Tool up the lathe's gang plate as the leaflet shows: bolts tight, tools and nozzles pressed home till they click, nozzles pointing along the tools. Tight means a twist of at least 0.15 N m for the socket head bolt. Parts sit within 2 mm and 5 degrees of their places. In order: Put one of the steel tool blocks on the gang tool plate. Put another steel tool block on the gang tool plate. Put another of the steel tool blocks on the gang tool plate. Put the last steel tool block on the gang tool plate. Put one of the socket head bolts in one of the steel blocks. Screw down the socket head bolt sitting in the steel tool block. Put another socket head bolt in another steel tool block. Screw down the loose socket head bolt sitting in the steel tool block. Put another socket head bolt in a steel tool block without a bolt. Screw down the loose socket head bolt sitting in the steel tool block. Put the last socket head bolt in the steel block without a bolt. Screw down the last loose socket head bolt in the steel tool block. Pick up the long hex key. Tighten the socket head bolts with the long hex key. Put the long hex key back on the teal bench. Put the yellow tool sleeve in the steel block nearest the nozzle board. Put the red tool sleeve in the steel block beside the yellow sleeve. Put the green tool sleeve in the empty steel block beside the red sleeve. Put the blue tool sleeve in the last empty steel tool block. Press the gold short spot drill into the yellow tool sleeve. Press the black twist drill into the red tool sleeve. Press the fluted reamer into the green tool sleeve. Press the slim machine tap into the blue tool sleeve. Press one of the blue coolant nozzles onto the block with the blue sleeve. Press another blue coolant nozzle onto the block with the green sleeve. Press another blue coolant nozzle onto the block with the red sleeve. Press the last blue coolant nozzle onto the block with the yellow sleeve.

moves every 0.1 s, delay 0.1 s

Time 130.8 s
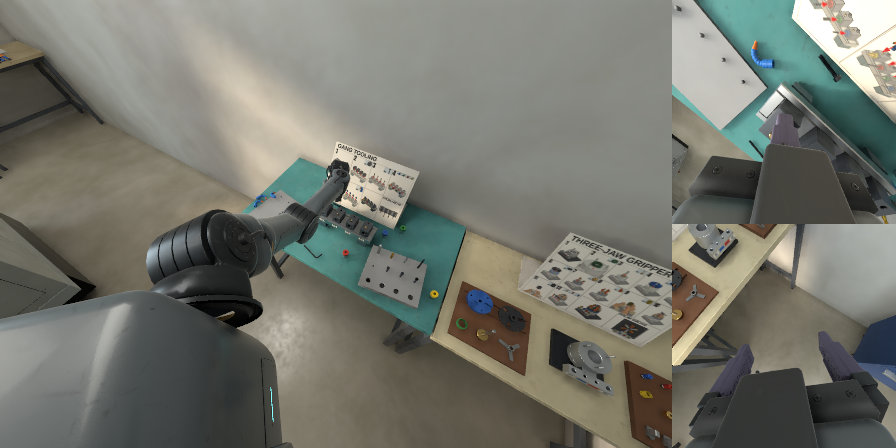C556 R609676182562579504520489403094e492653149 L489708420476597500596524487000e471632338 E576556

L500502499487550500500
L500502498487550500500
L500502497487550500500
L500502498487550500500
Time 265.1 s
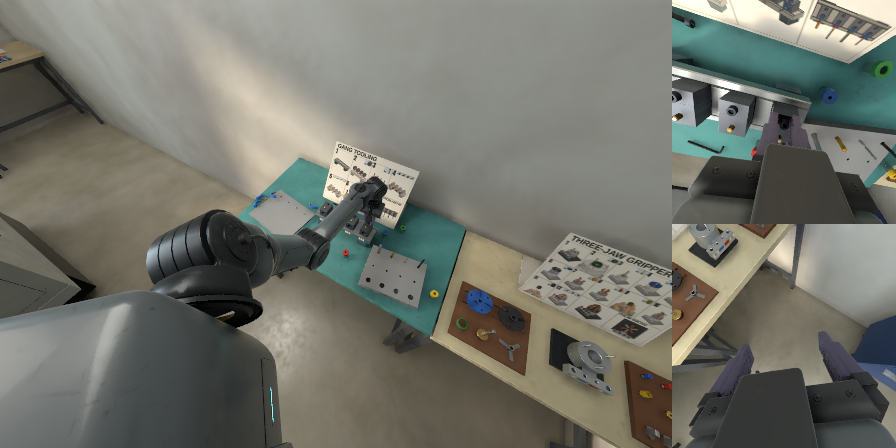C556 R609676182562579504520489403094e492653149 L535708392500600499594499466018e480640323 E576556

L501500500501448501500
L501500500501448501500
L500500501500448500500
L500500500500449500500
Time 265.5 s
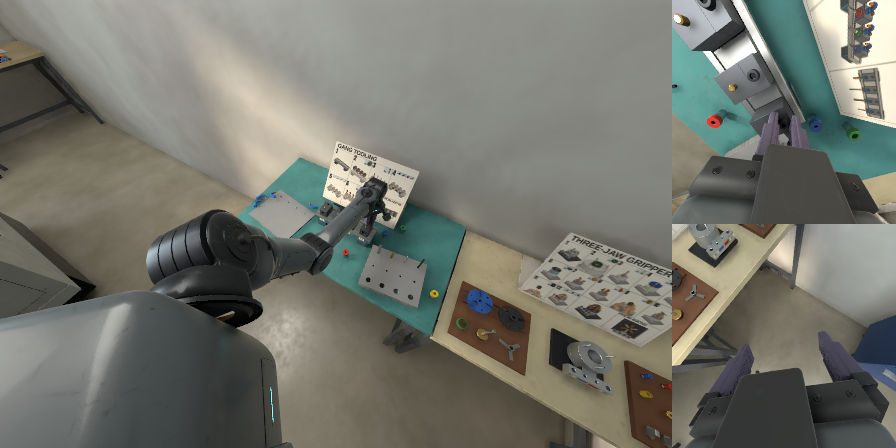C556 R609676182562579504520489403094e492653149 L536708392500600500589500545018e482642320 E576556

L500500500500449500500
L501500500500453500500
L500500500500472501500
hold
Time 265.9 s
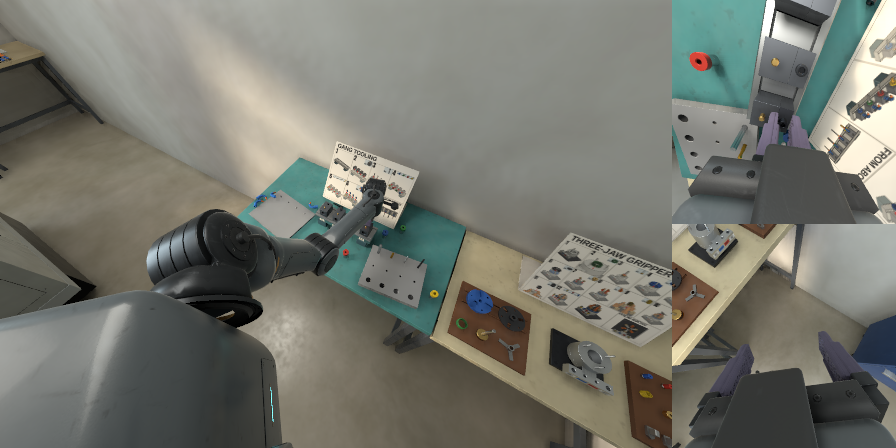C556 R609676182562579504520489403094e492653149 L536708392501600499537501593018e486640319 E576556

hold
hold
L500500500501500500482
hold
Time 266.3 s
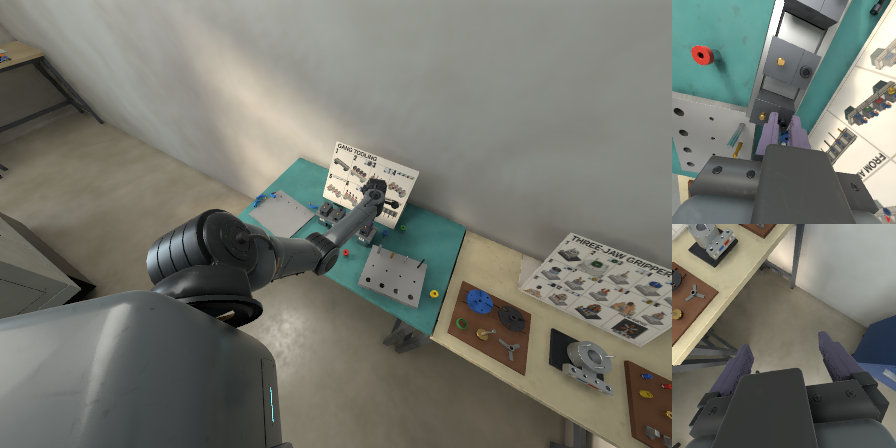C556 R609676182562579504520489403094e492653149 L536708392500600500535500594018e487640319 E576556

hold
hold
hold
hold
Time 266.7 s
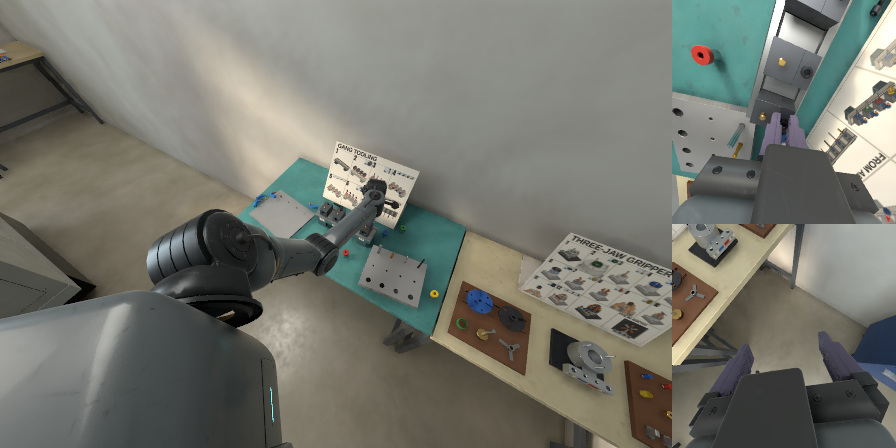C556 R609676182562579504520489403094e492653149 L536708392500600500535500594012e486640319 E576556

L500500501500506500500
L500500501500526500500
L500500501500544500500
L500500501500552500500
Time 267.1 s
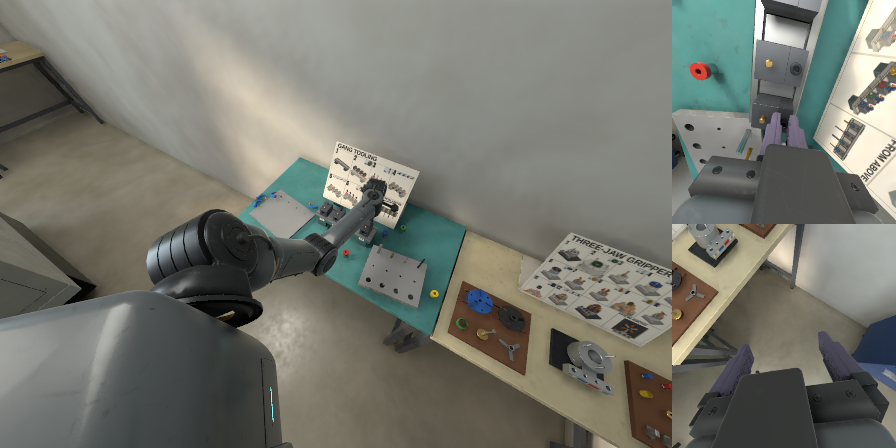C556 R608676182562579504520489403094e492653149 L536708392500600500559500581012e485641319 E576556

L500500501500554500500
L500500501500554500500
L500499501500554500500
L500499501500555500500
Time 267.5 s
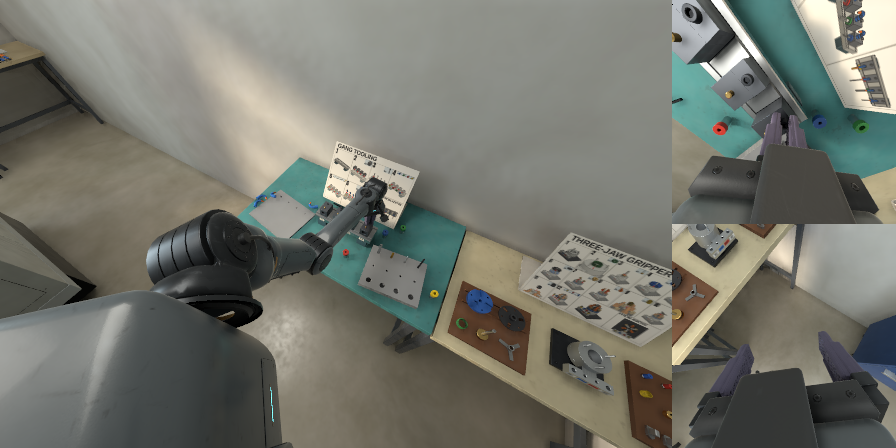C556 R608676182562579504520489403094e492653149 L536708392500600500599500513012e482642320 E576556

L500499501500554500500e494496511
L500499501500554500500
L500499501500554500500
L500499501501554500500
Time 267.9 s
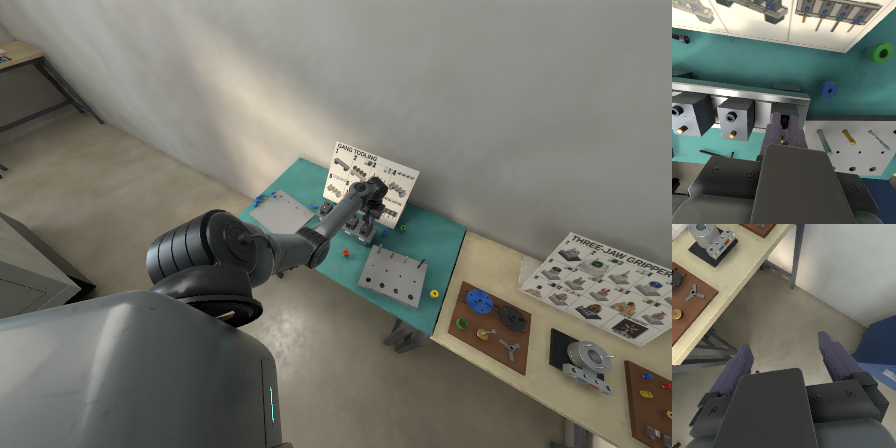C556 R608676182562579504520489403094e492653149 L536708392500600499577500436012e480640324 E576556

L500499501501555500500
L500499501500555500500
L500499501500554500500
L500499501501554500500
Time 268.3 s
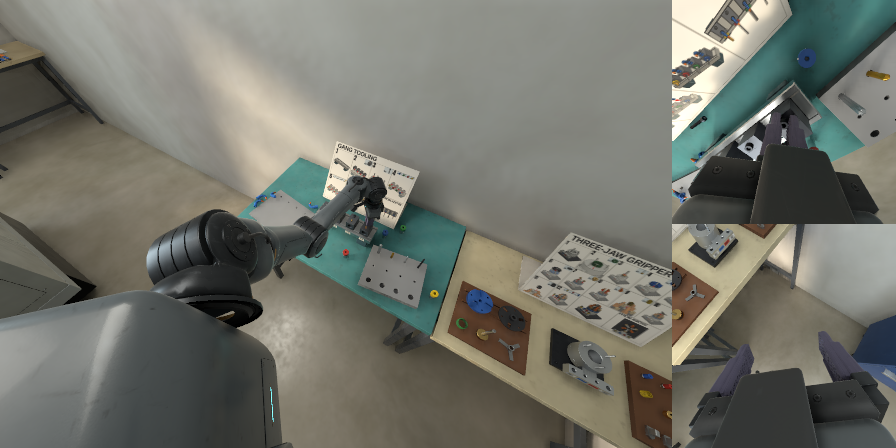C556 R609676182562579504520489403094e492653149 L536708392500600500504500400012e479636330 E576556

L500499501501554500500
L500499501500554500500
L500499501500554501500
L500499501501554500500
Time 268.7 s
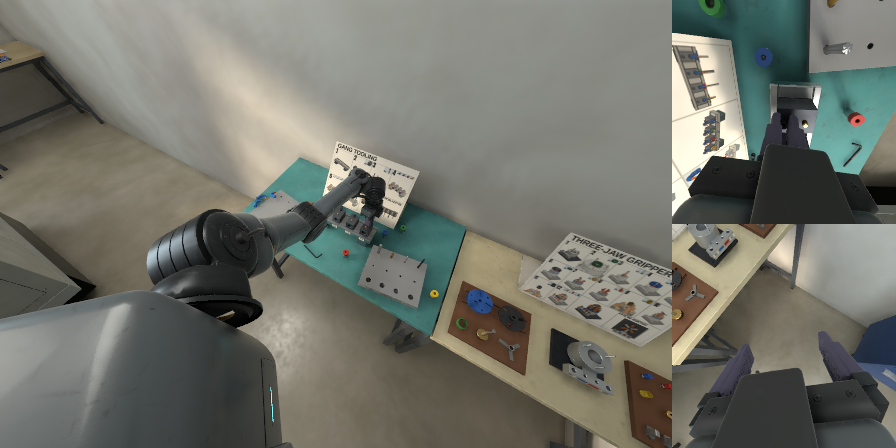C556 R609676182562579504520489403094e492653149 L536708392500600500430500429012e478630338 E576556

L500499501501554500500
L500499501500554500500
L500499501500554500500
L500499501500554500500
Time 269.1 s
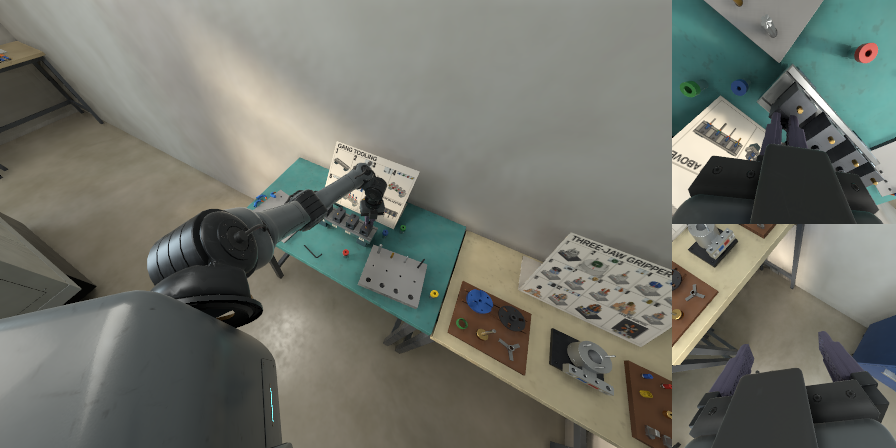C556 R609676182562579504520489403094e492653149 L536708392500600500400500504012e478624344 E576556

L500499501500554500500e501492506
L500499501501554500500
L500499501501554500500
L500499501500554500500
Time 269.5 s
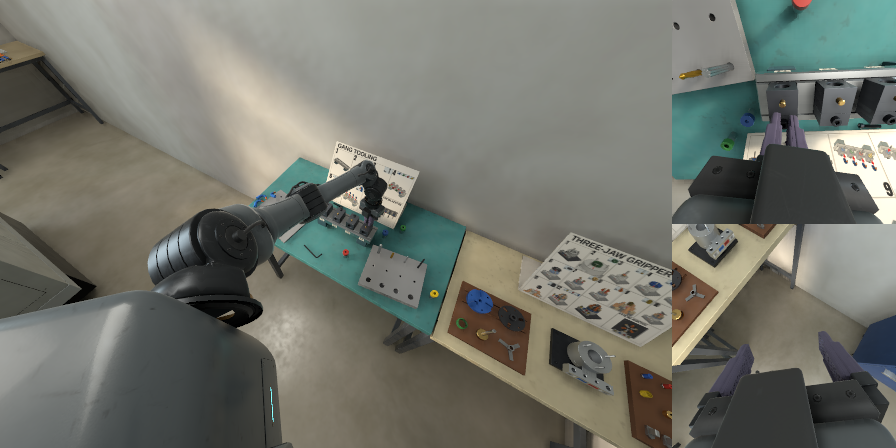C556 R608676182562579504520489403094e492653149 L535708392500600500436500577012e478620348 E576556

L500499501500553500500
L500499501500553500500
L500499501500548500514
L500499501500528500506
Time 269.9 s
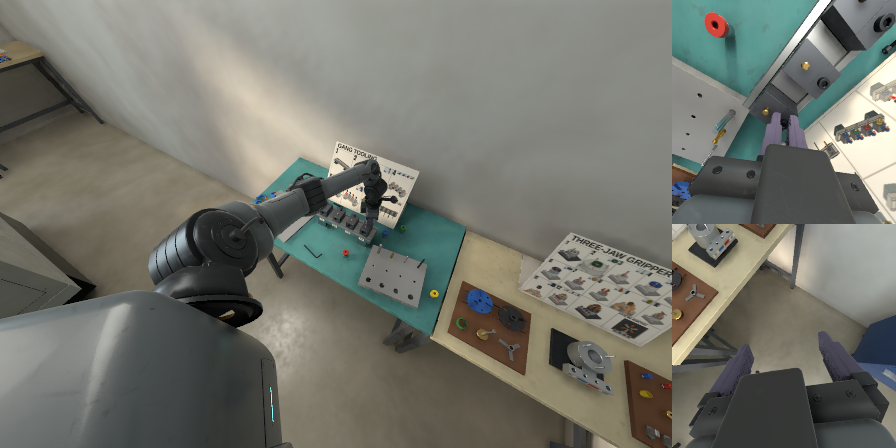C556 R609676182562579504520489403094e492653149 L535708392500600500512500599012e479616350 E576556

L500499501500509500500
hold
hold
hold
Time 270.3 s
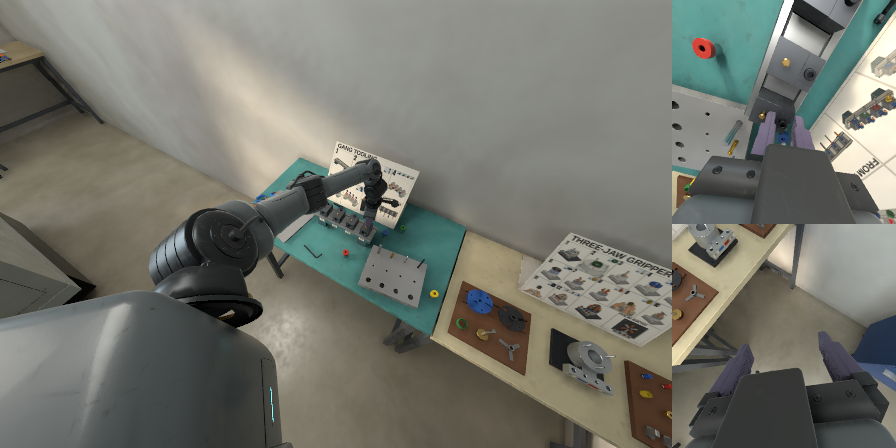C556 R609676182562579504520489403094e492653149 L535708392500600500528500596022e479615351 E576556

L500500499500498500500
L500500499500492500500
L500500500500482500500e499506496
L500501500500467500500
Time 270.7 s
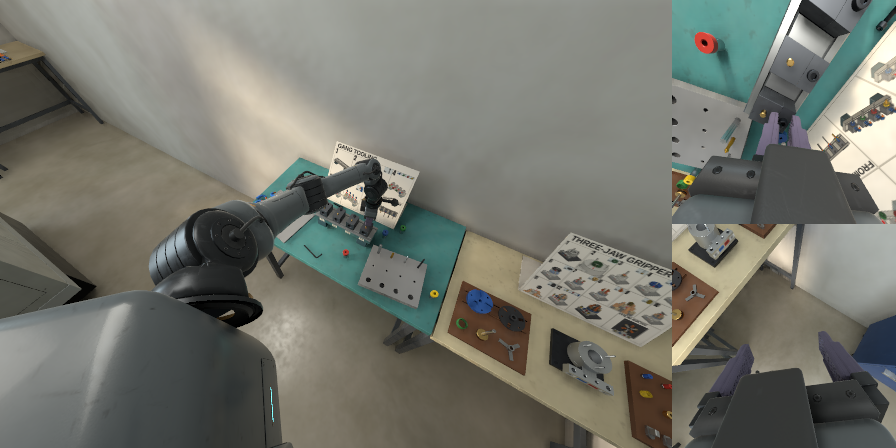C556 R609676182562579504520489403094e492653149 L536708392500600500519500598018e479615351 E576556

L500501499500454500500
L500500500500448500500
L500500500500447500500
L500500501500448500500
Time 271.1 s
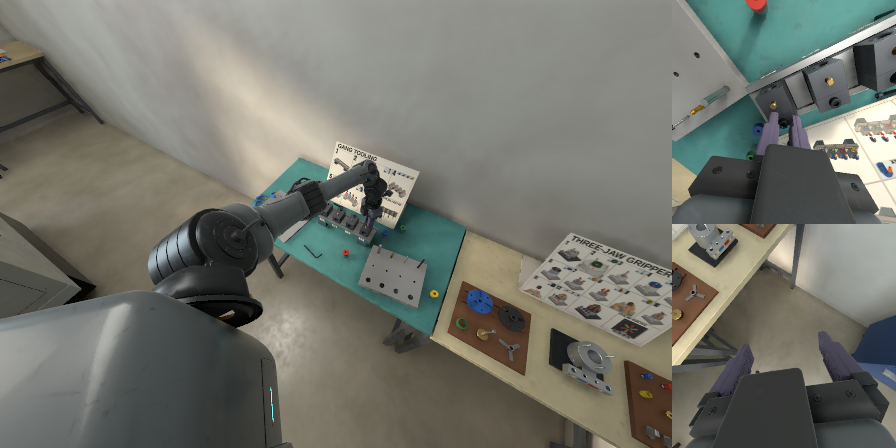C556 R609677182562579504520489403094e492653149 L535708392500600500450500587018e478618349 E576556

L500500500500448500500
L500500500500448500500e499511492
L500500500500448500500
L500501499500447501500
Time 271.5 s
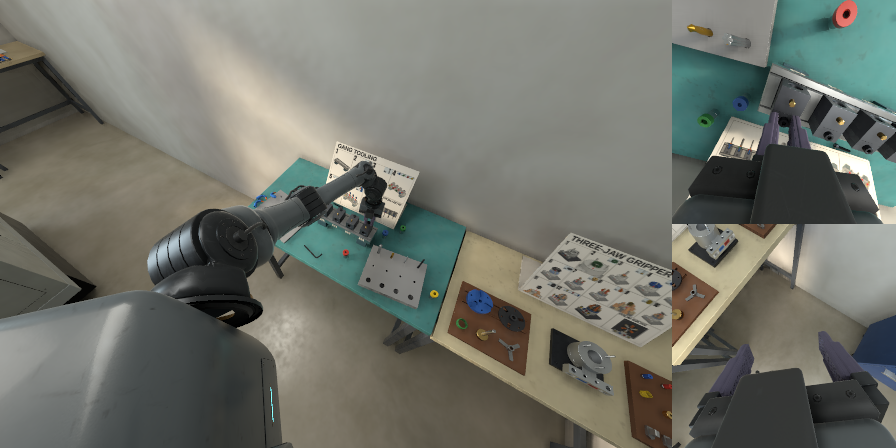C556 R609677182562579504520489403094e492653149 L536708392501600500403501525018e478622346 E576556

L501500500500447500500
L500499500500448500500
L499500500500448500500e500514487
L500500500500448500500
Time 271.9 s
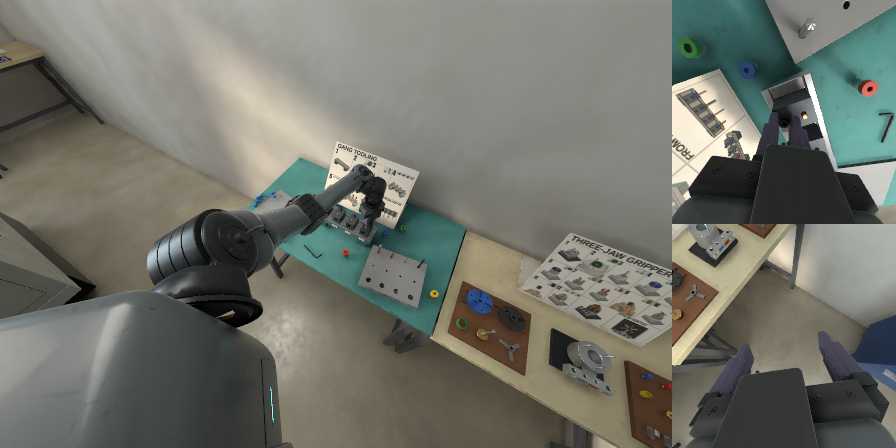C556 R608677182562579504520489403094e492653149 L535708392500600500416500446018e478626343 E576556

L500501500500448501500
L500500501501448501500
L500500500501448500500
L500500499500448500500
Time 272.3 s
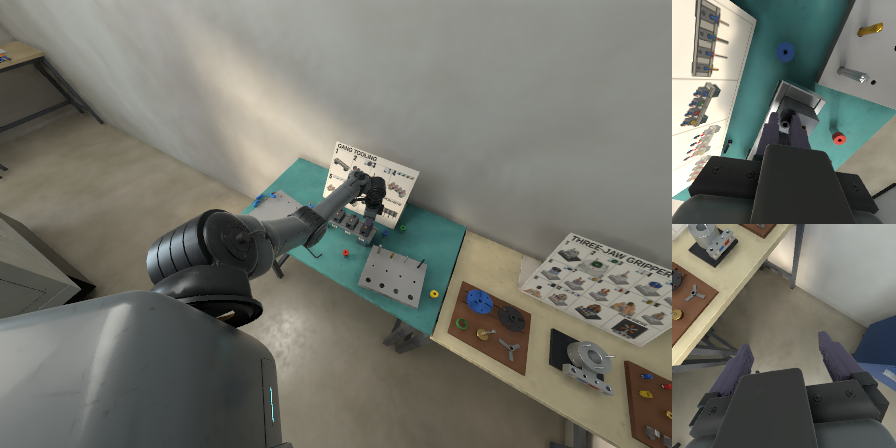C556 R609676182562579504520489403094e492653149 L536708392500600500481500402018e478632336 E576556

L500500499500448500500
L501500500500448500500
L500501500500448500500
L500500500501448500500
